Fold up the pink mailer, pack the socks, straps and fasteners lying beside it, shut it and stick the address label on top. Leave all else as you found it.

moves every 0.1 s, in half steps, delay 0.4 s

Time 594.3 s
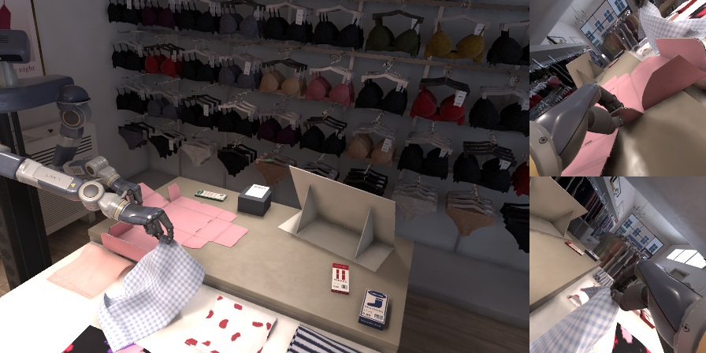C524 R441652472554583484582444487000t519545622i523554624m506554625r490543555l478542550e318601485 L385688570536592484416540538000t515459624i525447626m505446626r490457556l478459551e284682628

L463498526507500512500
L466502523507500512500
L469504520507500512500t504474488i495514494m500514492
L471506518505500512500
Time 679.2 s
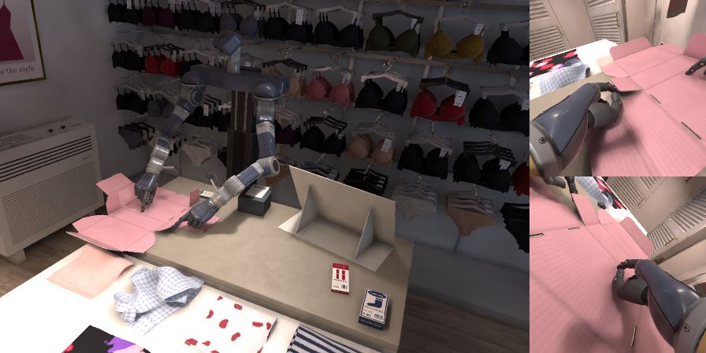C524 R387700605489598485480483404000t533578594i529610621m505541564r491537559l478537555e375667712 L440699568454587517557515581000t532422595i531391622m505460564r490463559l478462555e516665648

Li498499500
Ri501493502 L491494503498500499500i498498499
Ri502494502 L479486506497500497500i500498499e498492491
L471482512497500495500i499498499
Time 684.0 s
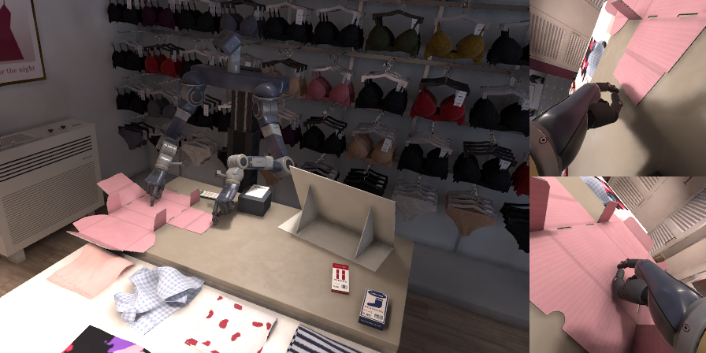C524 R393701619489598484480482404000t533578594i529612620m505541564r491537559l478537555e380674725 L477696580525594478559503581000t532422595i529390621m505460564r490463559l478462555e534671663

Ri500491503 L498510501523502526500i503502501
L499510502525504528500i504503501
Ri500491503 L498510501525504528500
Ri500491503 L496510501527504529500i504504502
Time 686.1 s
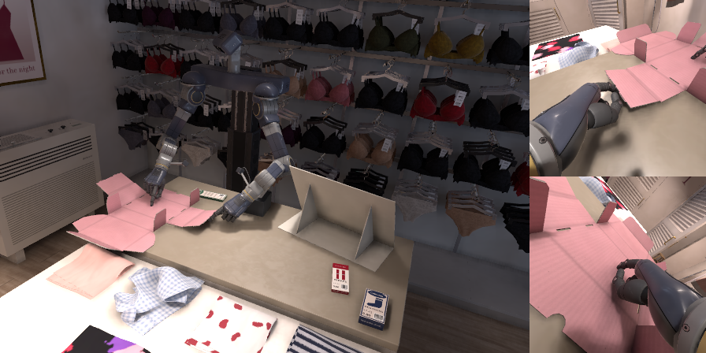C524 R392701619489598484480482404000t533578594i529610622m505541564r491537559l478537555e380674725 L472697582458587525558504582000t532422595i532391622m505460564r490463559l478462555e536668661

L468440515493502489500i499500500
L463438520490502486500
Ri501491502 L457440525491502487500
L453442525493502489500
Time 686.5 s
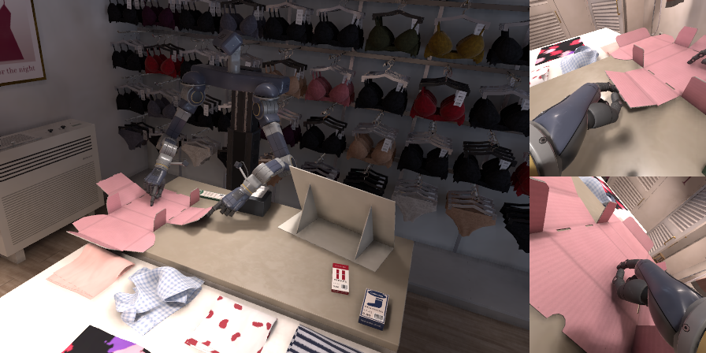C524 R392701619489598484479482404000t533578594i529610622m505541564r491537559l478537555e380674725 L470690583460588524558504582000t532422595i531390621m505460564r490463559l478462555e537667660

L448450526
Ri501490503 L443458529e487480469
L443466529i500500499
L445474529
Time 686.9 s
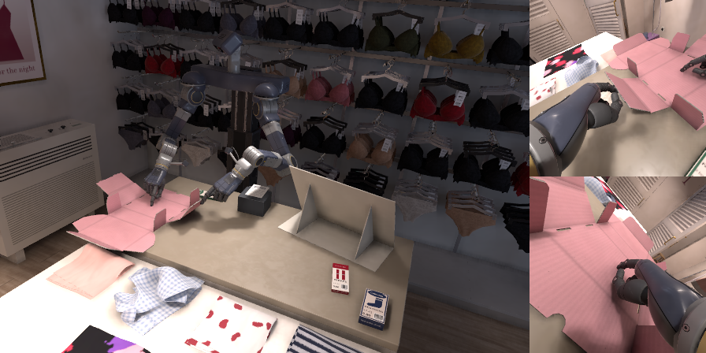C524 R392701619489598484480482404000t533578594i529610621m505541564r491537559l478537555e380674725 L462678587468593518558504581000t532422595i529390621m505460564r490463559l478462555e537664655

Ri500489504 L473486515i500499500
L515500492501500498500i500501501
R503502505 L544504478499500498500
R503482503 L556502473495500494500i501500500
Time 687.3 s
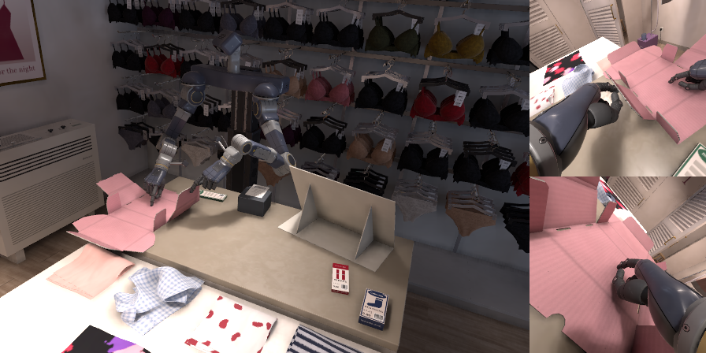C524 R392701619489598484480482404000t533578594i529611621m505541564r491537559l478537555e380674725 L450669593469594517559504581000t532422595i529390621m505460564r490463559l478462555e535661649

R500456506 L559488476492504485500e528476492
R494434513i500493502 L557472484489510476500
R485422523i500506498e471478487 L542462498494522471500
R473420534i500509497e468480496 L521458513505534470500
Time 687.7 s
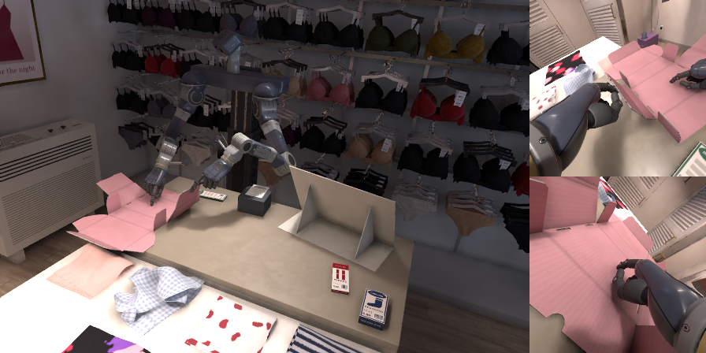C524 R392700619489598485480483404000t533578594i529608622m505541564r491537559l478537555e380673724 L454669591471594516559504581000t532422595i528391622m505460564r490463559l478462555e535660648

R468424536i500509497e470482501 L505456516509538469500i499500500
R473432534e473482498 L499456516511540470500
R479442527e476482497 L500460515510534474500
R483454522 L498470512508528480500
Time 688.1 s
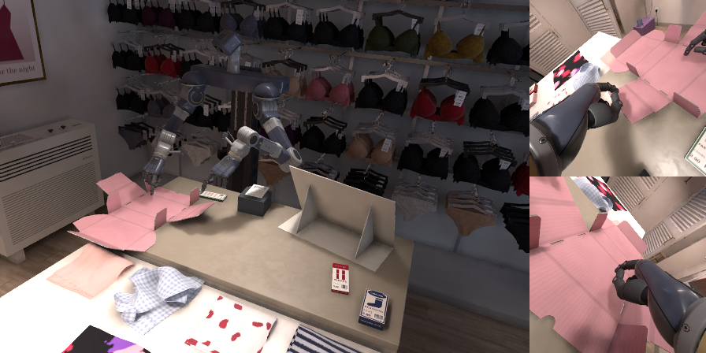C524 R390686622489599487480485403000t533578594i529603624m505541564r491537559l478537555e375670721 L466663588490598515568496573000t532422595i529390621m505460564r490463559l478462555e540652644

R490472514 L499482510506518487500
R498490508
hold
hold
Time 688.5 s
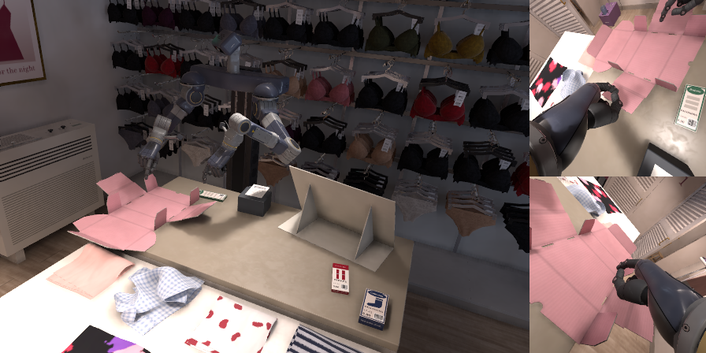C524 R385672628489599488480486403000t533578594i529609622m505541564r491537559l478537555e370667722 L467654591516596521582475551000t532422595i529390621m505460564r490463559l478462555e536637633

hold
hold
R500498500
R498498499 L499500504
hold
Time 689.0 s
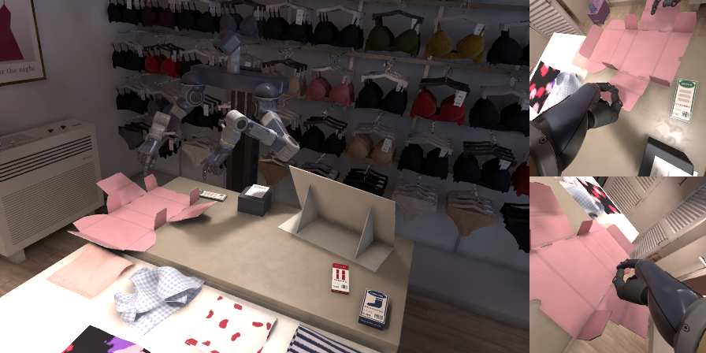C524 R384669630489599488480486403000t533578594i529609622m505541564r491537559l478537555e368665721 L467653592521595522584471546000t532422595i529390621m505460564r490463559l478462555e534633630

hold
hold
Lt500503504m500501502
Lt499520518i497501501m500504514r500502506l500502502
Lt492554532i495504503m500484546r499500531l502506516
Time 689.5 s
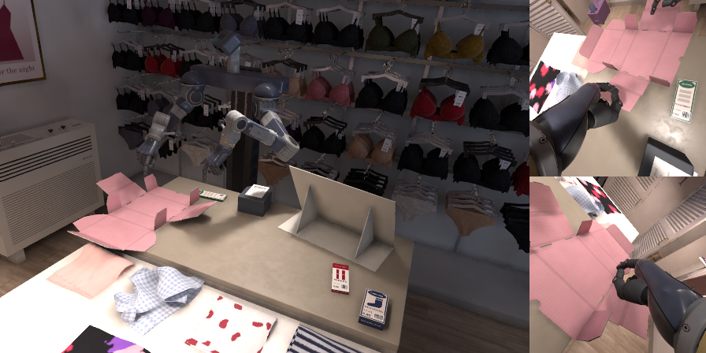C524 R383669629489599488480486403000t533578594i529609622m505541564r491537559l478537555e368665721 L467653592521595522584471546000t532422595i529390621m505460564r490463559l478462555e534633630

Lt485578524i493507503m499455556r497466559l499489544
Lt486563510i495503502m499435541r498439553l493452550
Lt490540497m499450515r498433526l493430527
Lt495518496l497450504
Lm500491499r500484498l499478494
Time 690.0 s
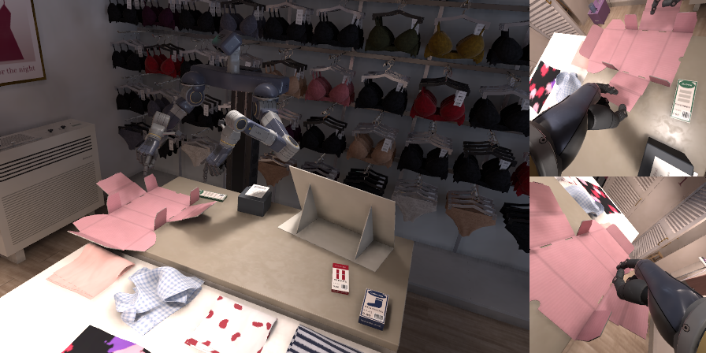C524 R383669629489599488480486403000t533578594i529609622m505541564r491537559l478537555e368665721 L467653592521595522584471546017t529456622i525392623m505457598r490466581l480468566e534633630

Ll500492496
hold
Lm500499500
Rt500492510i499500501m500498506
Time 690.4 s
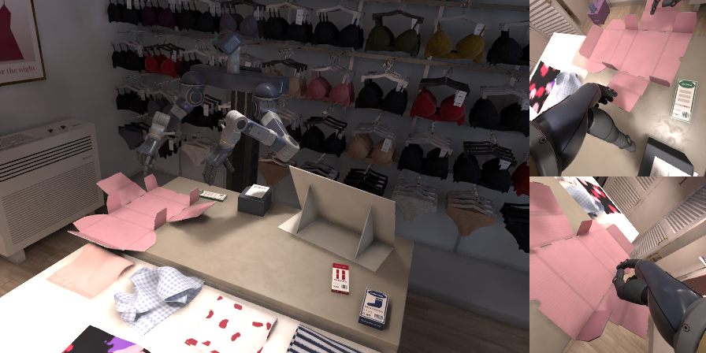C524 R384669629489599488480486403000t533578594i529609622m505541564r491537559l478537555e368665721 L467653592521595522584471546096t516510624i521394624m504397626r487396622l473402605e534633630

Rt496469526i497499502m500500525r500501501
Rt491441531i496497503m500530554r500502504l501501502
Rt487429519i496496502m500554552l501501503
Rt486442504m501562531r500501504l501501504
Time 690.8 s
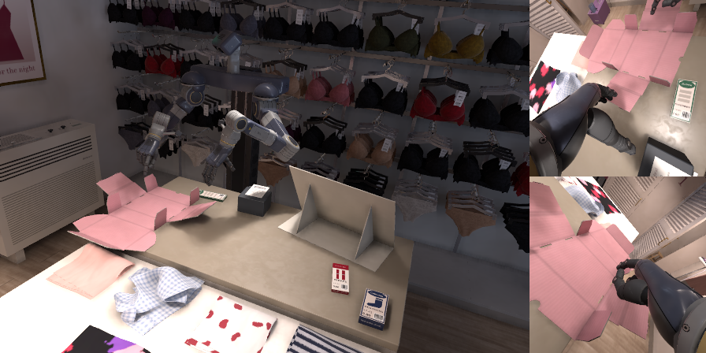C524 R384669629489599488480486403000t533578595i529609622m505540564r491537559l478537555e368665721 L467653592521595522584471546096t515512623i521394624m504394625r488394622l472397603e534633630

Rt490465496m501540507
Rt495484496m501518499
Rm500506499r500501501
hold
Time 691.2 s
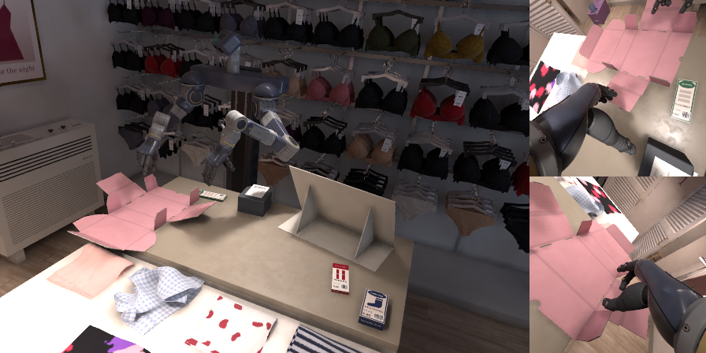C524 R384669629489599488480486403048t525523627i525607624m505565618r491539562l479538557e368665721 L467653592521595522584471546096t515512623i521394624m504394625r488394622l472397603e534633630

Rm500501500r499501501
R500500506499496502500t500503501i500497501m500497500
R502498515497482510500
R503496526495468517500t500507501i500496501m500495500
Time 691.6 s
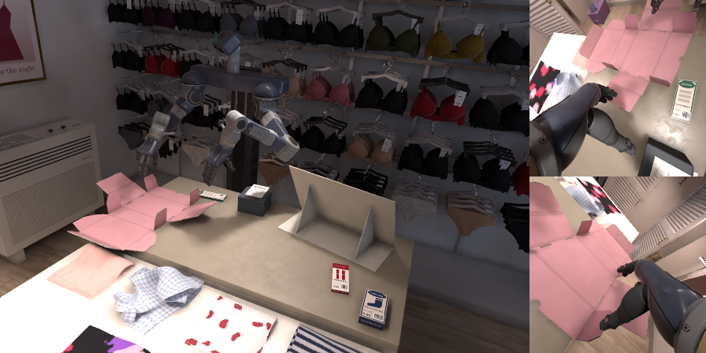C524 R384669629489599488480486403096t515488623i524606624m506606625r491540565l479539559e368665721 L467653592521595522584471546096t515512623i521394624m504394625r488394622l472397603e534633630

R505496537494458521500i500495500m500494500
R504498541494452525500t500507500i500495500m500495500
R504496543494450527500t500506500i500496500m500495500e492502560
R504496543494450527500t499507500i500491500m500495500e490496562
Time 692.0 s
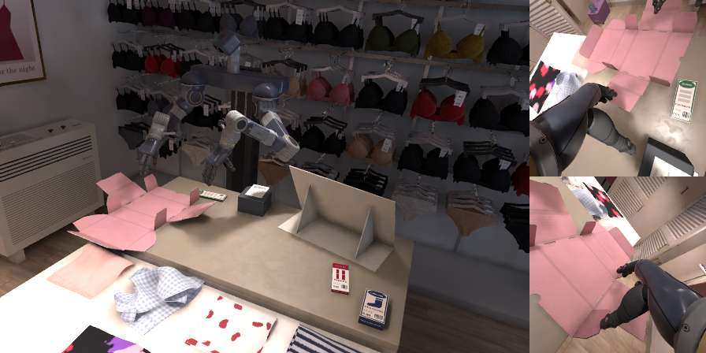C524 R383669630487598486486485402096t515490624i524604625m506604625r490540566l479539559e368666723 L467653592521595522584471546096t515512623i521394624m504394625r488394622l472397603e534633630

R504496541494450527500t499507500i500495500m500495500
R504498541494450525500t500507500i500492500m500491500
R502498542494448525500t500506500m500490500 L501500502
R502498542494448527500t500506500i500491500m500492500
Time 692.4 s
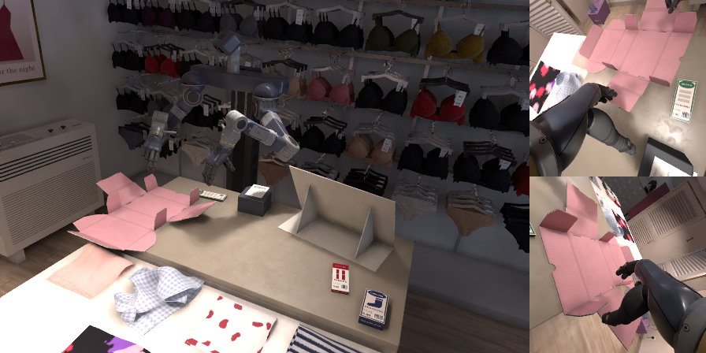C524 R384668639474593473528481406082t515499624i524597626m506597625r490540566l479539559e368668735 L467653592521595522584471546096t515512623i521394624m504394625r488394622l472397603e534633630

R501500544492450527500t500505500i500495500m500495500
R502508540492452525500t500509500i500492500m500495500
R501526523495456524500t500504500i500495500m500495500
R499544504496462520500t500504500i500495500m500495500
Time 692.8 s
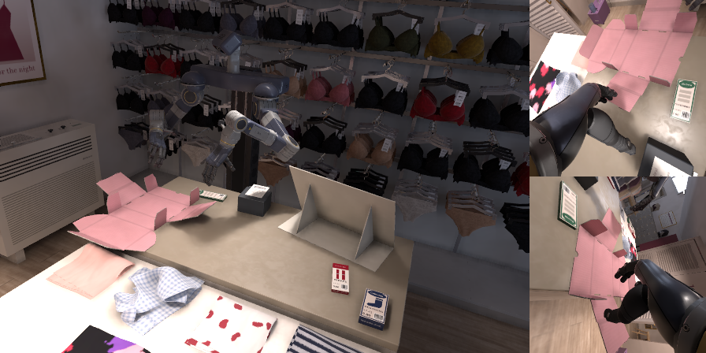C524 R384667647470585457565486425064t515508624i524587626m506586625r490540566l479539559e366666748 L467653592521595522584471546096t515512623i521394624m504394625r488394622l472397603e534633630

R497558482498478512500t500503500i500495500m500495500
R495562469t500503500i500495500m500495500e505510485
R494554471t500504500e503508484
R494540479m500499500
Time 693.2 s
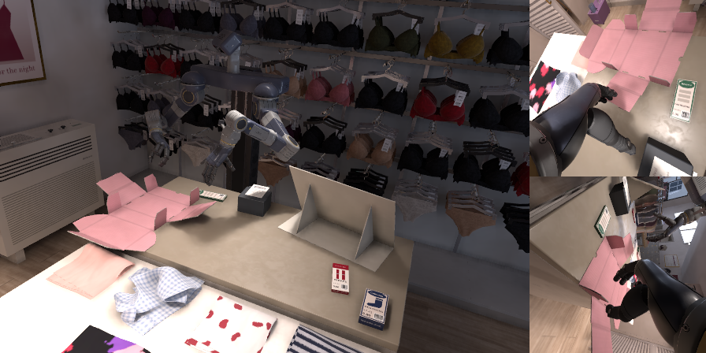C524 R384671652472577443588497453050t515515624i524579626m506580625r490540566l479539559e365663759 L467653592521595522584471546096t515512623i521394624m504394625r488394622l472397603e534634630

R495534484t501511499i499494499m500495499r500500498l500501499
R496530486t500502500i500498500m500499500r500500501l500501500
R498516493t501507499i500496499m500495499r500500499l500500499
Rt500501501i500496501m500497501r500500501l500500501
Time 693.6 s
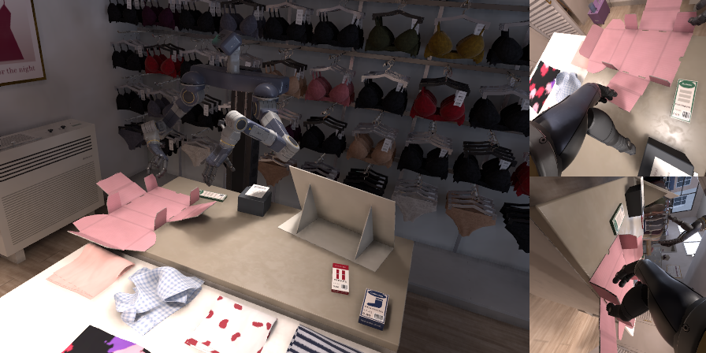C524 R383683646473576441591500458040t515519624i524573626m506574625r490540566l479539559e366664758 L467653592521595522584471546096t515512623i521394624m504394625r488394622l472397603e534634630

Rt500502501m500496501
Rt499502501i500496501m500496501
Rt499504500i500493499m500495500
Rt500505500i500492500m500494500
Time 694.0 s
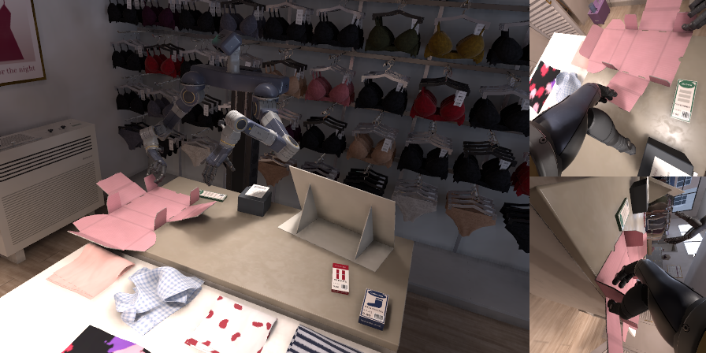C524 R382688643473576441591500458032t515524624i524570625m506572625r490540565l479539559e367666756 L467653592521595522584471546096t515512623i521394624m504394625r488394622l472397603e534634630

Rt500505500i500493500m500494500
Rt500505500i500494500m500495500
Rt500505500i500493500m500494500
Rt500505500i500493500m500494500
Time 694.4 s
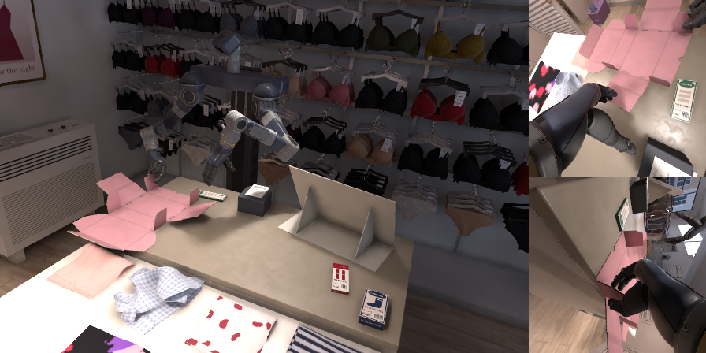C524 R382688643473576441591500458022t515528625i524564626m506566626r490540566l478539560e368666756 L467653592521595522584471546096t515512623i521394624m504394625r488394622l472397603e534634630

Rt500505500m500494500
R499500502t500502500m500494500
Rt501508497i499493498m500497498
Rt502520492i497489496m500494495r500501498l501500498
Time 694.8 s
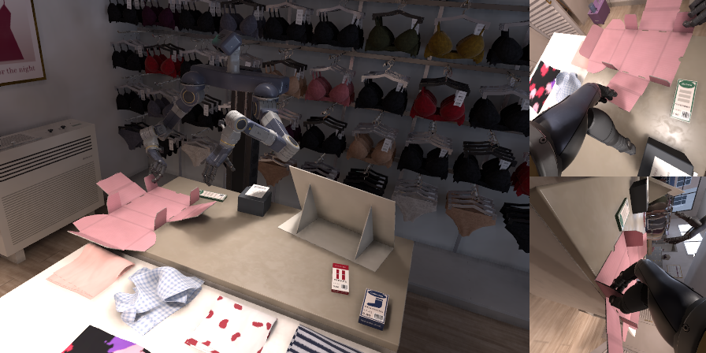C524 R382688643473576441591500458007t515535625i524554627m506558626r490540566l478539560e368666756 L467653592521595522584471546096t515512623i521394624m504394625r488394622l472397603e534634630

Rt503530486i495484493m499491493r500500497
Ri495483492m499491494r500500497l501500497
Rt504528487m499489494r500500497
Ri495484493r500500497l501500498
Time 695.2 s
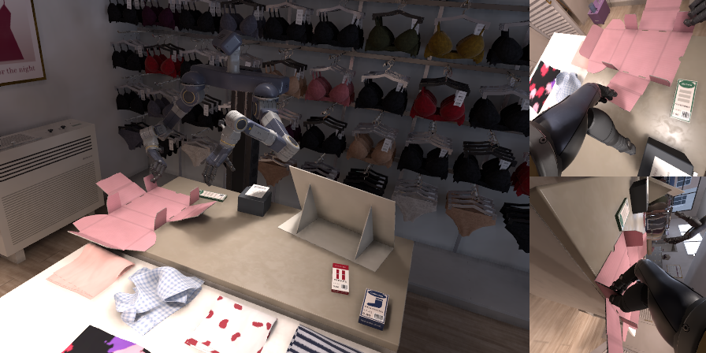C524 R382688643473576441591499458000t515536625i524551626m506551624r490540566l478539560e368666756 L467653592521595522584471546096t515512623i521394624m504394625r488394622l472397603e534634630

R504498501r500500497l500500498 L493500502498504501500
R509498497r500500497l500500498 L474506503497512503500
R517498493 L453514504494522505500
R522498490r500501497l500501498 L433520507492530506500
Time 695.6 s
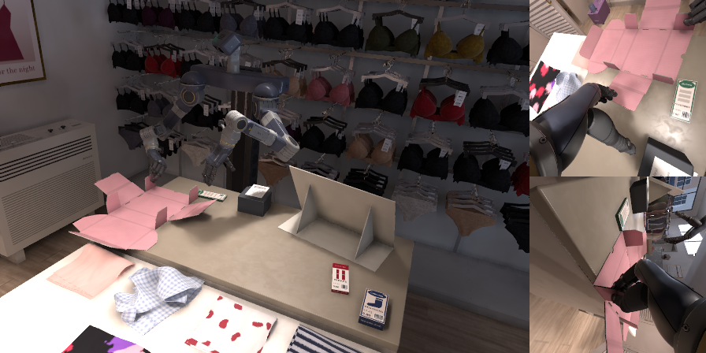C524 R382688643473576441591500458000t513539624i521550626m502551623r490540562l479539556e368666756 L467653592521595522584471546096t515512623i521394624m504394625r488394622l472397603e534634630

R524498489 L418522509491538510500
R525498487 L409524510490542512500e449504491
R522498488r500501499l500501498 L405524509488542511500e445498489
R519498491 L406526507488542513500
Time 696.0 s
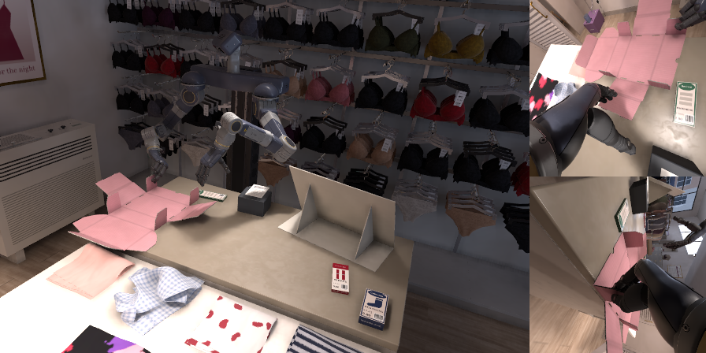C524 R385688642473576441591500458000t513538624i521550626m502551623r490540559l479540554e368666755 L459655592520596517589475537096t515512623i521394624m504394625r488394622l472397603e531634629

R514498496 L408524508490542514500
R509498498r500501499 L416522508490540512500
R504500501 L429518508491534510500
L444512506491526508500
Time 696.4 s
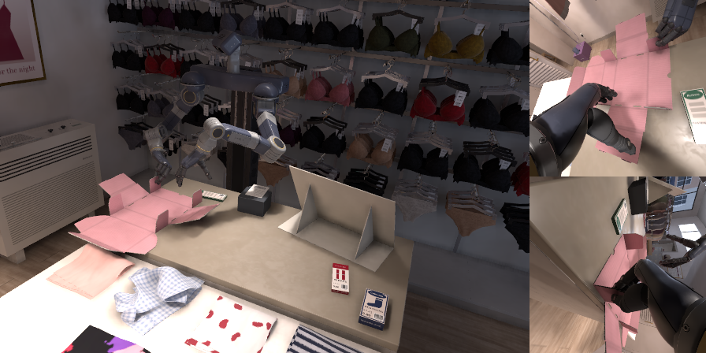C524 R390688639473576441591500458000t513538624i521550626m502551623r490541557l478541552e368667751 L439661593516599503598483509096t515512623i521394624m504394625r488394622l472397603e519635627

L463506505494518506500
L484502504
L498500501
L502498501500500500500
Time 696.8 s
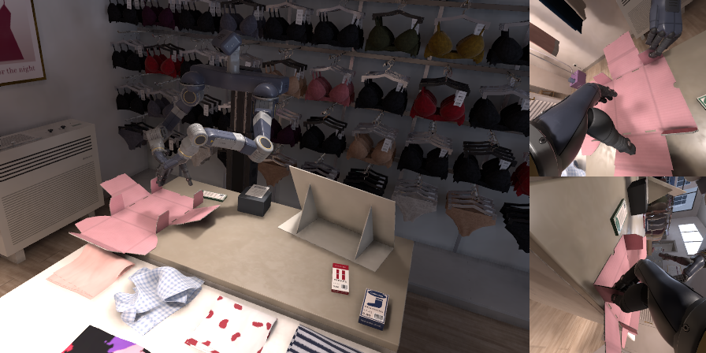C524 R391688639473576441591500458000t513538624i521550626m502551623r490542556l478541551e368668750 L421666593508599493598491482096t515512623i521394624m504394625r488394622l472397603e506635626

hold
Rt505528488m503489494r499501500
hold
hold
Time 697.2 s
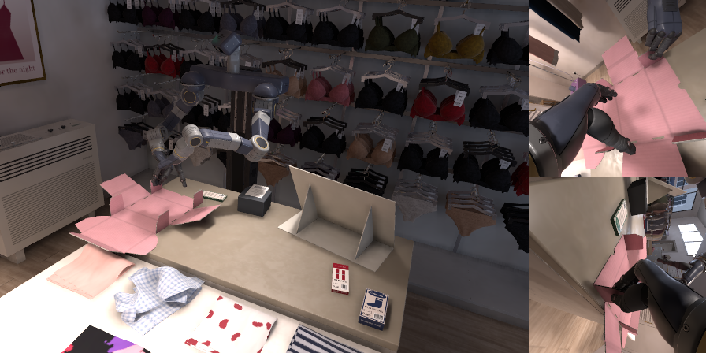C524 R391688639473576441591499458000t513538624i521550626m502551623r490542556l478541551e368668750 L417667593506599491597492476096t515512623i521394624m504394625r488394622l472397603e502635627

R504496501 L506498502
hold
hold
hold
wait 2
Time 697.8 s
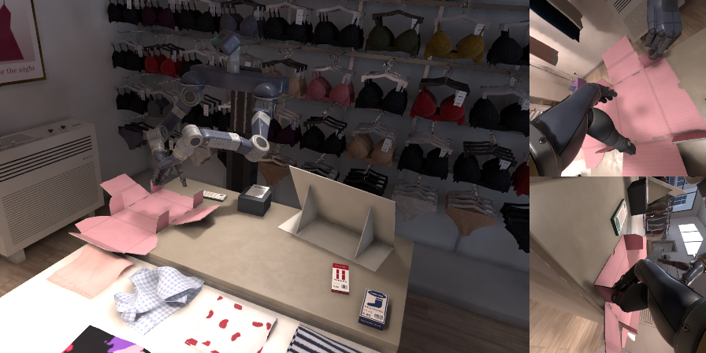C524 R391688639473576441591499458000t513538624i521550626m502550624r490543556l478541551e368668750 L417667593506599491597492476096t515512623i521394624m504394625r488394622l472397603e502635627

Rt504528487m503489493
hold
hold
Rm497491495
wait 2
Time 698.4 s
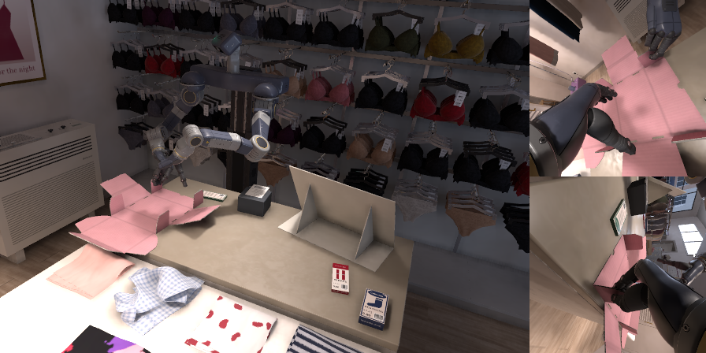C524 R391688638473576441591500458000t513538624i521550626m506551624r490543556l478541551e368668750 L418667593506599491597492476096t515512623i521394624m504394625r488394622l472397603e502635627

Rm501489493
hold
hold
L492518506498508501500
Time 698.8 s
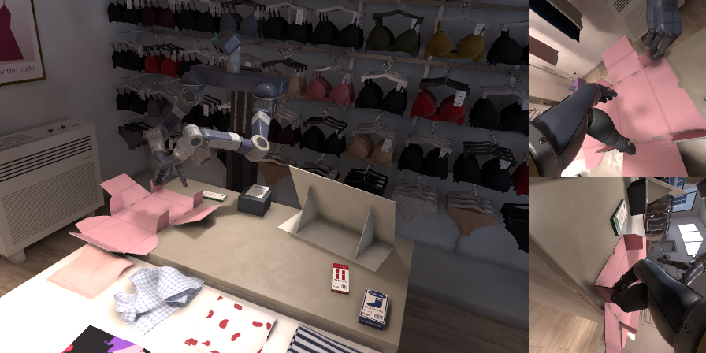C524 R391688639473576441591500458000t512538624i521550626m504551624r490543556l478541551e368668750 L418667593506599491597492476096t515512623i521394624m504394625r488394622l472397603e502635627

L480538511497516503500
L473558515494524505500e480518511
L470568516494526506500e479520513
L476568511494522506500
L483564509496514505500
L494556505499506502500
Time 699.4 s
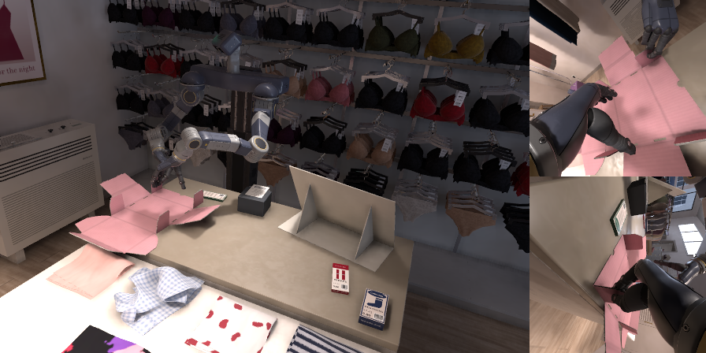C524 R391688639473576441591500458000t512538624i520550626m505551623r490543556l478541551e368668750 L415671594505599490595493470096t515512623i521394624m504394625r488394622l472397603e500637627

L504550501500502500500
L504542499
Rt506528487 L502534501
L502526501
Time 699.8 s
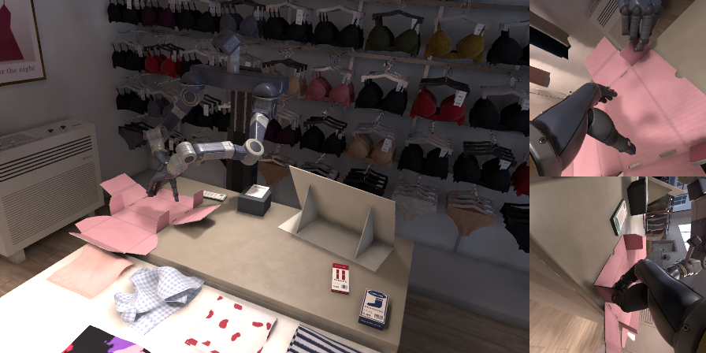C524 R391688639473576441591500458000t512538624i520550626m505551623r490543556l478541551e368668750 L409686596499599486590495456096t515512623i521394624m504394625r488394622l472397603e496641630

L502522501
L504524501
L506528502m499499501
L506528502
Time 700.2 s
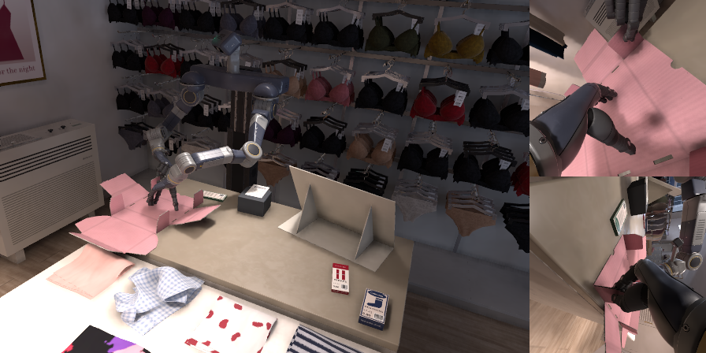C524 R391688639473576441591500458000t512538624i520550626m505551623r490543556l478541551e368668750 L409695596499599486589495455096t515512623i521394624m504394625r488394622l472397603e495645632

Lm499498502
Li501500500
R501498502
hold
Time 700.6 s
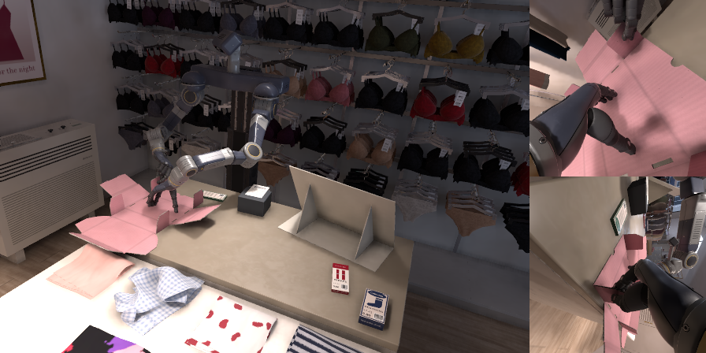C524 R391688638473576441591500458000t512538624i520550626m505551623r490543556l478541551e368667750 L409697596495599486589498455096t515512623i521394624m505395624r488394622l472397603e495646633

hold
R495488494505502497500 Lm499498502
R490480486511506493500 Li501501500m498498503
R487478479512506493500
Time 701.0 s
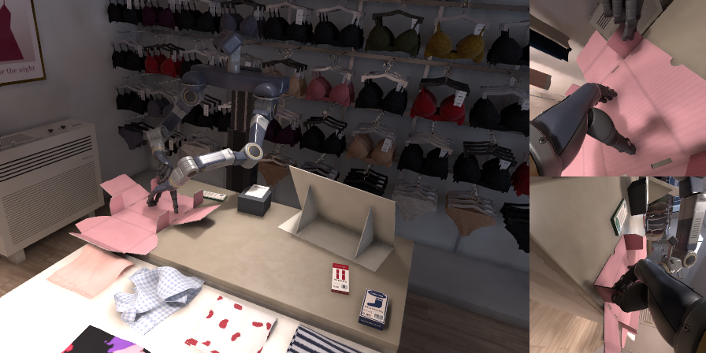C524 R391688639473576441591500458000t512538624i520550626m505551623r490543556l478541551e368667750 L409697596494599487589500455096t515512623i521394624m504394624r488394622l472397603e495647633

R484480476512502495500 Lm498497503
R484480476512500493500i499485494 Li500501500
R485480474511500493500 Li500502501m502501502
R487478475510500495500 Li500504502
